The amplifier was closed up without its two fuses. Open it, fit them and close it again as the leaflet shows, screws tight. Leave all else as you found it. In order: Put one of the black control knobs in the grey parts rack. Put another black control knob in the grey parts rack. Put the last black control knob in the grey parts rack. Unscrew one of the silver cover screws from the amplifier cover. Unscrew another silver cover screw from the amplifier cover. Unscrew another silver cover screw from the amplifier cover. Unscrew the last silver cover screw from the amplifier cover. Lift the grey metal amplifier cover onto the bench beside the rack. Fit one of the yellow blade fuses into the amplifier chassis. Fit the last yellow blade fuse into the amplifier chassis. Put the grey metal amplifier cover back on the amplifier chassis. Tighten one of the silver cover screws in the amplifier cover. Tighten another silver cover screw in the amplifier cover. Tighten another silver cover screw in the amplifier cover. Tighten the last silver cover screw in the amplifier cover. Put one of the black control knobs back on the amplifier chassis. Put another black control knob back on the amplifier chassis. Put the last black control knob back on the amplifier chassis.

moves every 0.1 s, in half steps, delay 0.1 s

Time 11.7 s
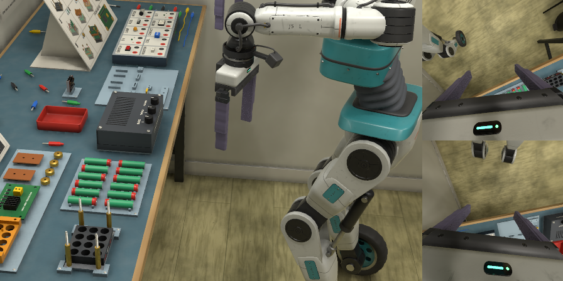C532 R521699744500600500457500410128e569651798 L521701587500600500457500410128e596631582

hold
B500500502
B500500507
B500500515
B500500522
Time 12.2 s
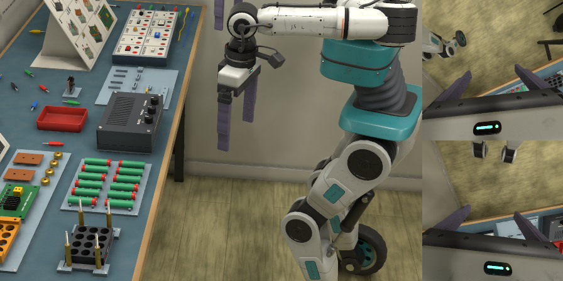C532 R520699742500600500459500409128e568651798 L523701585500600500459500409128e598631581

L501500498 B500500529
R501500498 B500500536
L502500499 B500500542
B500500548
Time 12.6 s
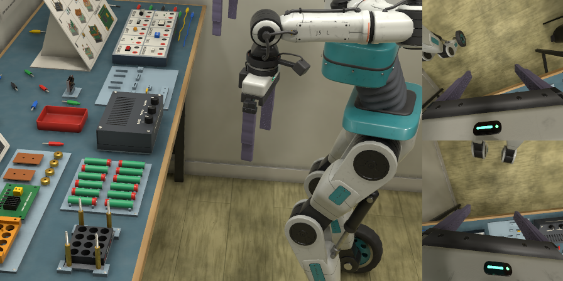C532 R518699733500600500466500406128e560651792 L533701577500600500466500406128e609631580

B500500554
B501500559
B501500564
R498500499 L500500500 B500500568
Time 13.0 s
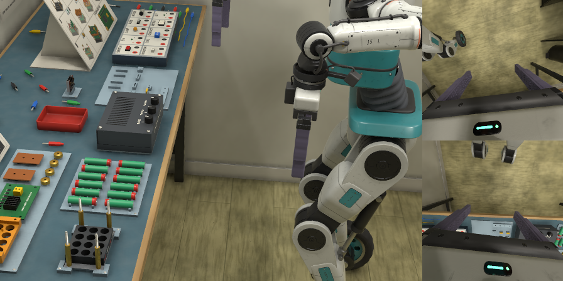C532 R514699713500600500485500401128e546651781 L559701562500600500485500401128e630631579

B500500572
B500500575
R501500498 L500500500 B500500578
B500500580
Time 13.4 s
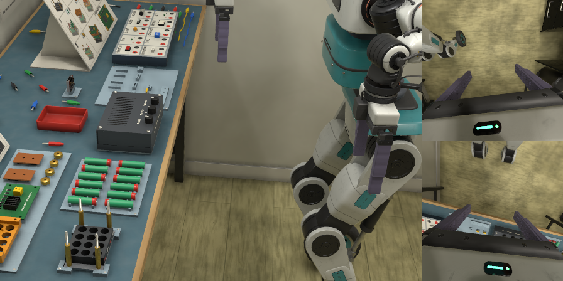C532 R515699687500600500508500400128e531651761 L593701551500600500508500400128e657631583

B501500581
L502500501 B501500581
B500500581
L500500500 B500500581
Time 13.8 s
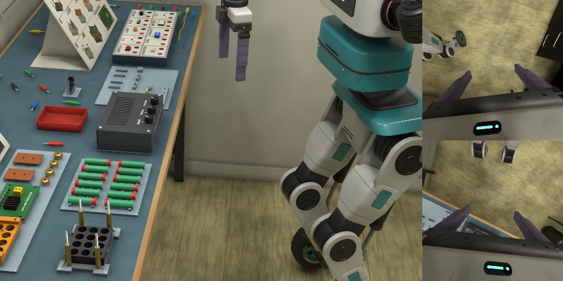C532 R523699660500600500532500405128e520651736 L633702549500600500532500405128e686631596

B500500580
B500500577
B500500575
B501500572
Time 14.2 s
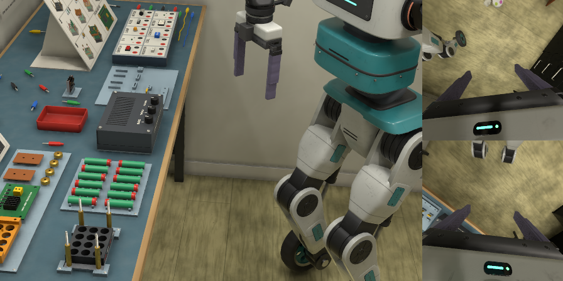C532 R537699637500600500554500416128e516651709 L671702555500600500554500416128e712631614

B501500568
B500500563
R499500502 B500500559
R499500502 B500500554
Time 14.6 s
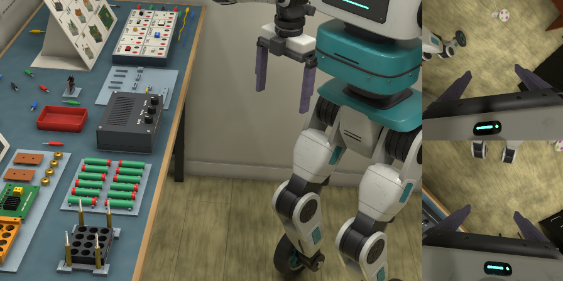C532 R553699621500600500571500429128e517651686 L700702568500600500571500429128e729631635

L498500499 B500500548
B500500541
B500500535
B500500529
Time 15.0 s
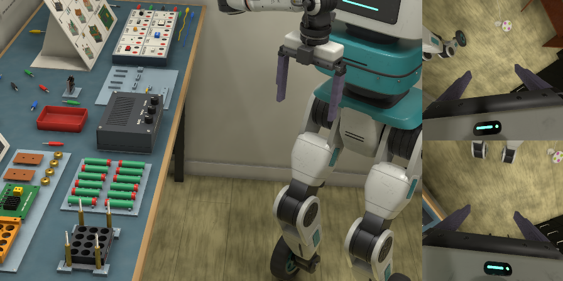C532 R565699612500600500580500440128e521651670 L719702581500600500580500440128e738631652

L498500499 B500500522
R498500501 B500500514
L499500498 B500500507
B502500499
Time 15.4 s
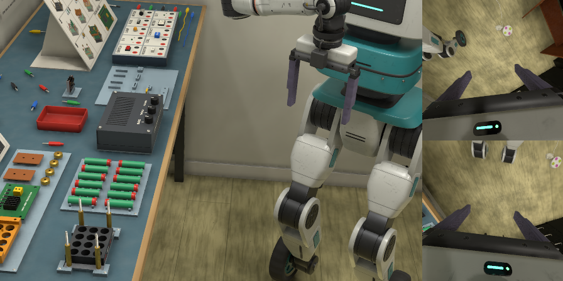C532 R571699608500600500583500445128e523651663 L726702586500600500583500445128e741631660

B506500490
B512500480
B517500471
L497500497 B522499463
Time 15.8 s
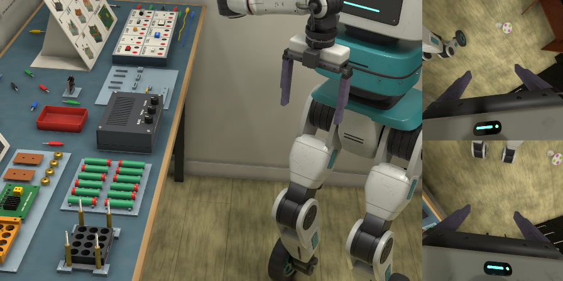C532 R565699608500600500581500441128e520651664 L719702579500600500581500441128e739631654

R498500499 B527499454
B532498446
L498500499 B536498440
R498500501 B539498435
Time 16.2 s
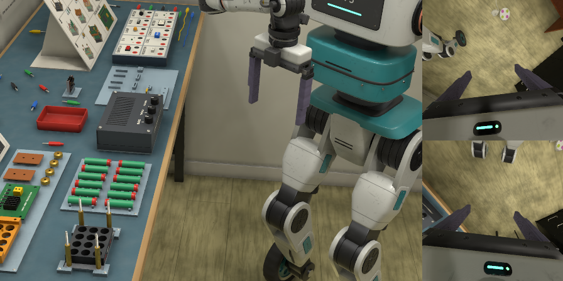C532 R543699608500600500571500430128e509651669 L691702556500600500571500430128e723631629

L498500499 B542497430
B544497425
B545497423
B546497422
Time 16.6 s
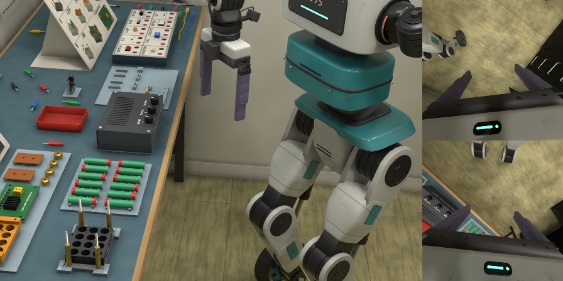C532 R511699613500600500554500416128e492651681 L643702530500600500554500416128e693631595

B546496422
B546496422
L499498502 B545497424
B542497428
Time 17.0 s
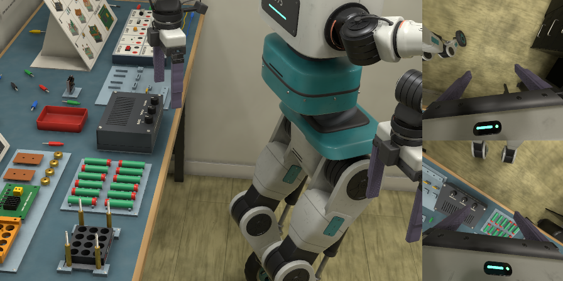C532 R478699628500600500532500405128e476652698 L587702514500600500532500405128e650631565

B539498433
B537498438
B533498444
B529499452
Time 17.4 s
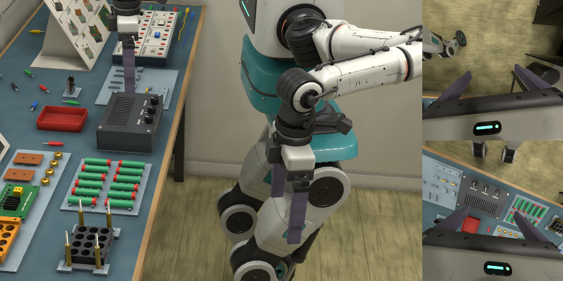C532 R457699643500600500514500401128e467652715 L543701512500600500514500401128e609631549

R502500501 B524499460
L504500499 B518499468
B513500477
R502498499 B508500487
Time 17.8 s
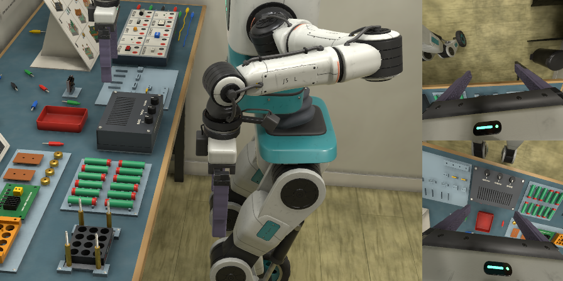C532 R443699658500600500500500400128e463652727 L510702516501600500500500400128e582631544

L503500497
L502500499
hold
hold
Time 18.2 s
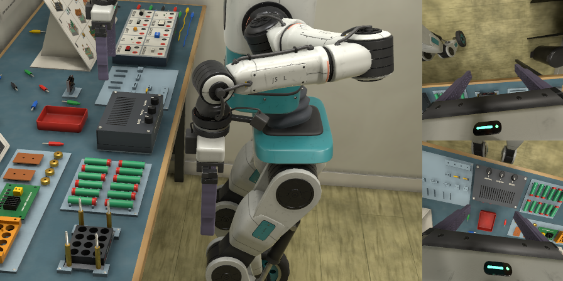C532 R442699659500600500499500400128e462652729 L508701516500600500499500400128e578631543

R498502499
hold
hold
R543526509500452500460e502482532 L468502537
R586556520500406500460e504490555 L433504575
